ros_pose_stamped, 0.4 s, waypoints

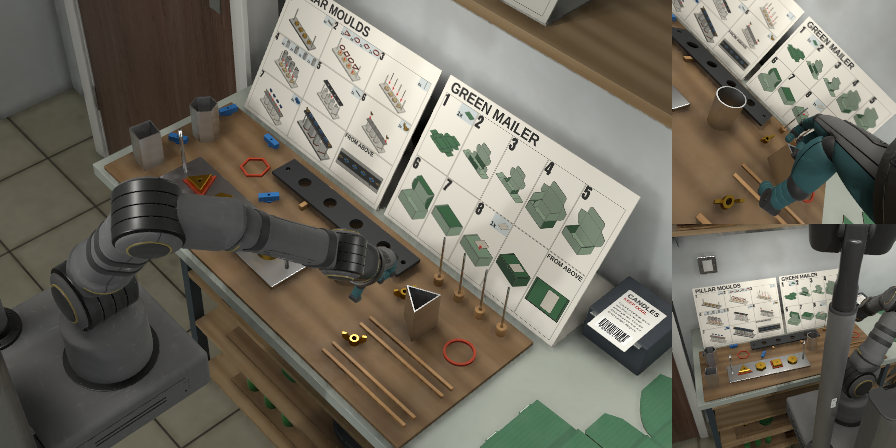R 447 -182 127, 1 11 -99, 100 8 2, 41, tips 13 3 98, 13 76 99, 5 36 62. Base. Camera -308 -939 1349, 47 53 -71, 75 -66 1
pose: {position: {x: 0.4472, y: -0.1822, z: 0.1272}, orientation: {x: -0.676, y: -0.735, z: -0.044, w: 0.034}}
gripper: {position: 0.0410}
thumb: {thumb_x: 0.0129, thumb_y: 0.0025, thumb_z: 0.0984}
index: {index_x: 0.0128, index_y: 0.0759, index_z: 0.0990}
middle: {middle_x: 0.0053, middle_y: 0.0364, middle_z: 0.0621}
base: {forward: 0.0000, left: 0.0000, turn_left: 0.000}

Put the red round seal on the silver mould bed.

pose: {position: {x: 0.5157, y: -0.2892, z: 0.0794}, orientation: {x: -0.703, y: -0.711, z: -0.005, w: 0.005}}
thumb: {thumb_x: 0.0130, thumb_y: 0.0027, thumb_z: 0.0985}
index: {index_x: 0.0129, index_y: 0.0758, index_z: 0.0991}
middle: {middle_x: 0.0053, middle_y: 0.0364, middle_z: 0.0622}
